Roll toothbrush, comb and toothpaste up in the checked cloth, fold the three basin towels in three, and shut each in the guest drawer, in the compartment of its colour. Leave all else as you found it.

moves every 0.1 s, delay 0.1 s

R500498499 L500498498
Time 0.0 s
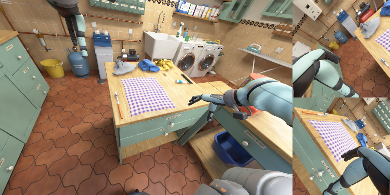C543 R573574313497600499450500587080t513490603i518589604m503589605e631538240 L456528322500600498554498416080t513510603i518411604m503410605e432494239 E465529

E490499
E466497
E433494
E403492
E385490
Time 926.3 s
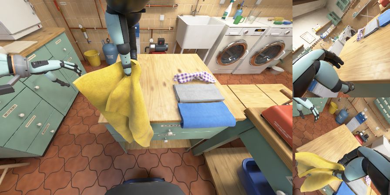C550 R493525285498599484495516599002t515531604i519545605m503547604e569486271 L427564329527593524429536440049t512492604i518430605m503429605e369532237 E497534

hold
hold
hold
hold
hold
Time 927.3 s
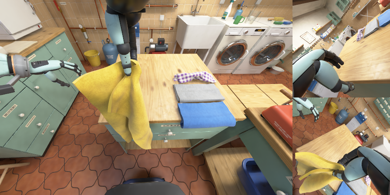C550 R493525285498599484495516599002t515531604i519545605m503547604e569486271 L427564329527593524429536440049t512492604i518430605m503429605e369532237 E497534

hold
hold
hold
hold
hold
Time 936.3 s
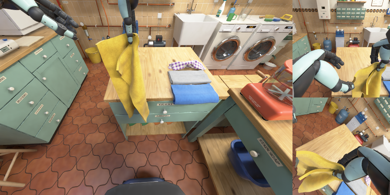C550 R491525320499599483495517598002t515531604i519545605m503547604e561498283 L459518308565572525536499407046t512490604i517431605m503431606e378516249 E497534

L502500500
L506506503
L511513506
L514516508
L514515509
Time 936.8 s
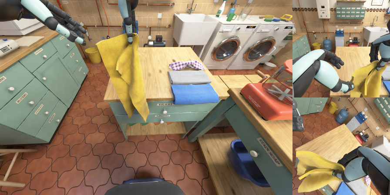C550 R491525320499599483495517598002t515531604i519545605m503547604e561498283 L462523311565572524536499407046t512490604i517431605m503431606e379517252 E497534

L514513507
L514512505
L514512504
L512511504e506502511
L507507502
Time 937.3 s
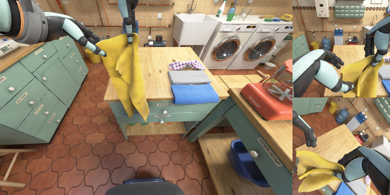C550 R491525320499599483495517598002t515531604i519545605m503547604e561498283 L469531315565572524536499407046t512490604i517431605m503431606e383519260 E497534

L503501499
hold
L501498499t500497500i500503500m500503500
Li500502500m500501500
Lt501491499i500506499m500503499
Lt500499500i500501500m500501500
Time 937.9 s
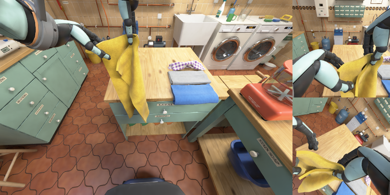C550 R491525320499599483495517598002t515531604i519545605m503547604e561498283 L470533316565572525536499407043t513489604i517433605m503432606e384519261 E497534

Lt500493500i500505500m500504500
Lt500502500i500500501m500502500
Lt500497500i500502500
Lt500499500i500502500m500502500
Lt500497500m500501500
Lt500491499i500507499m500503500
Lt500499500i500501500
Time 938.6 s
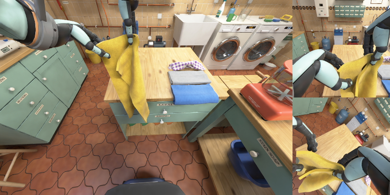C550 R491525320499599483495517598002t515531604i519545605m503547604e561498283 L470533316565572525536499407033t513483604i517438605m503436605e384519261 E497534

Lt500497500i500503500
Lt500501501m500502500
Lt500501500i501500500m500501500
Lt500495499i500504499m500503499
Lt500499500i500501500m500504500
Lt500494499i500503500m500501500
Lt501490498i500506499m500503500
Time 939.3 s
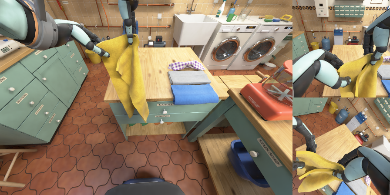C550 R491525320499599483495517598002t515531604i519545605m503547604e561498283 L470533316565572525536499407022t513477604i518444605m503441605e384519261 E497534

Lt500499500i500502500m500503500
Lt500500501i500502500m500504500
Lt499504501i500498501m500499500
Lt500496499i500503499m500501499
Lt500501500i500499500m500501500
Lt500494499i500504499m500503500
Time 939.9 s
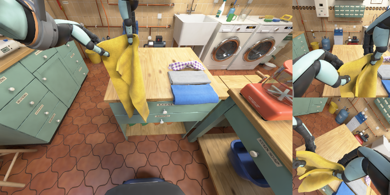C550 R491525320499599483495517598002t515531604i519545605m503547604e561498283 L470533316565572525536499407014t513473604i518447605m503444604e384519261 E497534

Lt501489497i500506498m500505499
Lt501486495i499509497m500505498
Lt500502502i500500502m500503501
Lt499507502i500497502m500502501
Lt500501501i500499501m500499501
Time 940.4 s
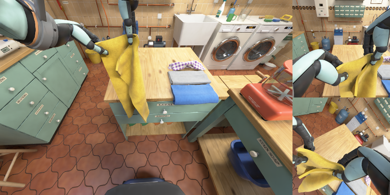C550 R491525320499599483495517598002t515531604i519545605m503547604e561498283 L470533316565572525536499407004t513467603i517451605m503450604e384519261 E497534

Lt501489497i500507498m500503499
Li500507497
Lt500502502i500500501m500501501
Lt499505502i500498501m500503501
Lt499505501i500498501m500504501
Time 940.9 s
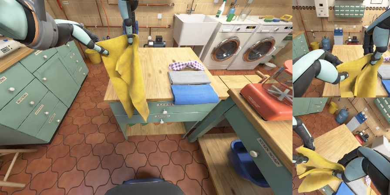C550 R491525320499599483495517598002t515531604i519545605m503547604e561498283 L470533316565572525536499407003t513466604i518451605m503451605e384519261 E497534

Lm500505500
Lm500505500
Lm500506500
Lm500505500
Lt500498499i500503499m500501499
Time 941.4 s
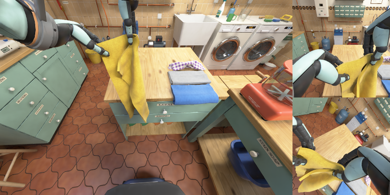C550 R491525320499599483495517598002t515531604i519545605m503547604e561498283 L470533316565572525536499407005t512471604i518449606m503458606e384519261 E497534

Lt501490497i500508498m500502498
Lt502484495i499511496m501504497
Lt502482494i499511496m501506497
hold
hold
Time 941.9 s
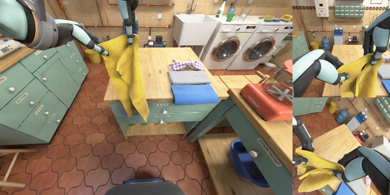C550 R491525320499599483495517598002t515531604i519545605m503547604e561498283 L470533316565572525536499407000t513468604i517454604m504457606e384519261 E497534

Lm500507496
hold
Li500509496
hold
hold
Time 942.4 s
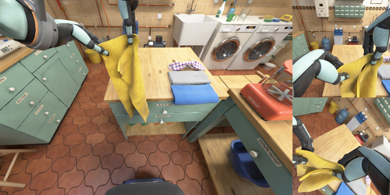C550 R491525320499599483495517598002t515531604i519545605m503547604e561498283 L470533316565572525536499407000t513468604i517454604m503457606e384519261 E497534

Lt502484493
hold
hold
hold
hold
hold
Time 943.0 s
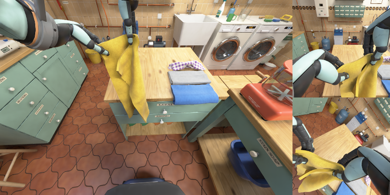C550 R491525320499599483495517598002t515531604i519545605m503547604e561498283 L470533316565572525536499407000t513468604i518454604m503458605e384519261 E497534

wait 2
Rt500516494i498491497m501496499
Rt499508497i499497499m501500500
Rt498499500i499504500m500504501
Rt498496500i500507500m500506501
Rt498495500i500507500m500505501
Rt498495500m500504500
Rt499498500m500501500
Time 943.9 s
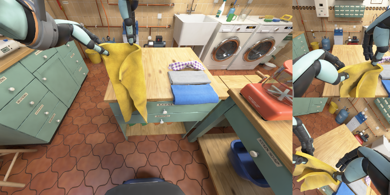C550 R491525320499599483494517598012t513527604i518552605m504552605e561498283 L470533316565572525536499407000t513468604i518454604m503457606e384519261 E497534

Ri500500501
Rt500494500i500505500m500505500
Ri500506500m500506500
hold
hold
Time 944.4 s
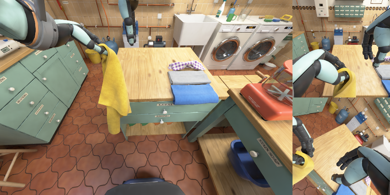C550 R491525320499599483494517598023t512522604i518557605m503557605e561498283 L470533316565572525536499407000t513468604i518454604m503457605e384519261 E497534

hold
hold
Rt501494500i500505500m500505500
Rt501493500i500506500m500507500
hold
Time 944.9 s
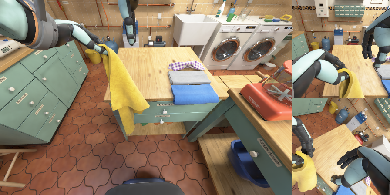C550 R491525320499599483494517598030t512518604i518561605m503561605e561498283 L470533316565572525536499407000t513468604i518454604m503457605e384519261 E497534

hold
hold
hold
R503493499500500502500t500498500i500502500m500501500 L501499498
R507482500501500506500 L500500498
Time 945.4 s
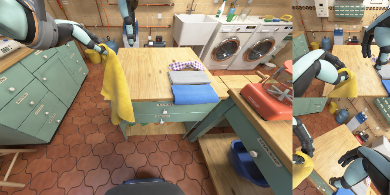C550 R491525320498599483494517598039t513514604i518565605m503566605e561498283 L470533316565572525536499407000t513468604i518454604m503457605e384519261 E497534

R510474500501500509500t500497500i500503500m500503500 L499500498
R511473499501500509500 L499499498
R516481497501501511500 L498498499500501500500
R525494496501502513500 L496496500500505500500
R532502496501502515500 L495494500500507500500
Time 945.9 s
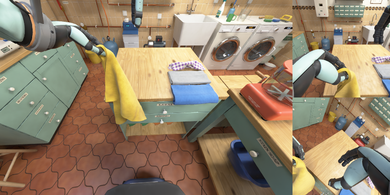C550 R497514320480597486493513599045t513511604i518568605m503569605e570497281 L468533316566572523535499406000t513468604i518454604m503457605e383520260 E497534

R534505497501502515500 L495493499500507500500
R533505496501502515500 L495492499500507500500
R531504495501502515500 L494492500500508500500
R527508496501503514500 L494492501500507500500
R521516498500503513500 L494492500500506500500
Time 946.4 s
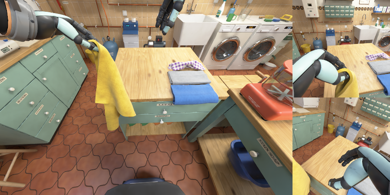C550 R513518318453588491494507600045t513511604i518568605m503569605e596508277 L465530316568572513521499402000t513468604i518454604m503458605e379522256 E497534

R517521498500502513500 L494492499500506500500
R516522496500502512500 L494493499500506499500
R515522495500502512500 L495493498500505499500
R514522495501502512500 L495492498500505500500
R514522495501502512500 L495492498500506500500
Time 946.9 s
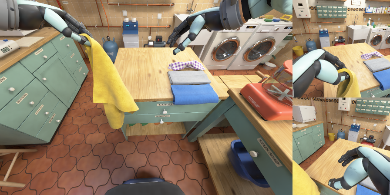C550 R522530317432573495497505600045t513511604i518568605m503569605e613520268 L462527316570571506510498401000t513468604i518454604m503458605e377523253 E497534

R514522496500503512500 L495493498500506500500
R511517497500502510500 L496494499500504500500
R505507498 L498496499
hold
hold
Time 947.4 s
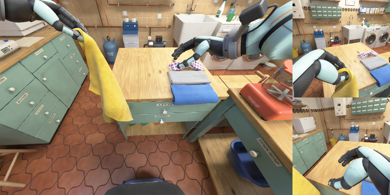C550 R526538316421562498500503600045t513511604i518568605m503569605e622526257 L460524316570571501503498400000t514468604i518454604m503458605e376523252 E497534

hold
hold
hold
R499499499 L500499499
L499500499
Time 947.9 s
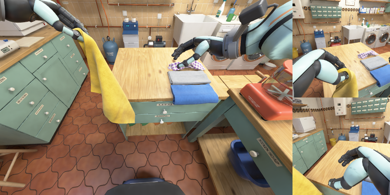C550 R526538316422562498500504600045t513511604i518568605m503569605e622526258 L460524316570571501503498400000t514468604i518454604m503458605e376523252 E497534

hold
hold
hold
hold
hold
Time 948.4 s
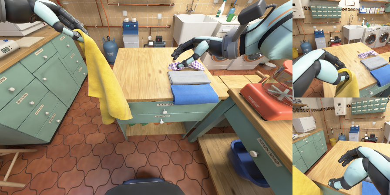C550 R526538316422562498500504600045t513511604i518568605m503569605e622526258 L459525316570571501503498400000t514468604i518454604m503458605e376523252 E497534

hold
hold
hold
hold
hold
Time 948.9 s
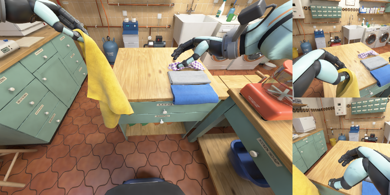C550 R526538316422562498500504600045t513511604i518568605m503569605e622526258 L459525316570571501503498400000t514468604i518454604m503458605e376523252 E497534

hold
hold
hold
hold
hold
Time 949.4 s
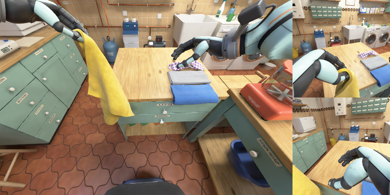C550 R526538316422562498500504600045t513511604i518568605m503569605e622526258 L459525316570571501503498400000t514468604i518454604m503458605e376523252 E497534

hold
hold
hold
hold
hold
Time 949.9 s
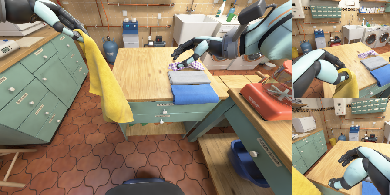C550 R526538316422562498500504600045t513511604i518568605m503569605e622526258 L459525316570571501503498400000t514468604i518454604m503458605e376523252 E497534

hold
hold
hold
hold
hold
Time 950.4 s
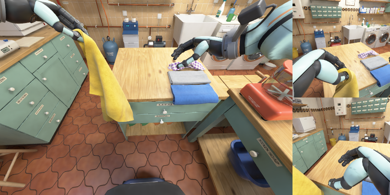C550 R526538316422562498500504600045t513511604i518568605m503569605e622526258 L459525316570571501503498400000t514468604i518454604m503458605e376523252 E497534

hold
hold
hold
hold
hold
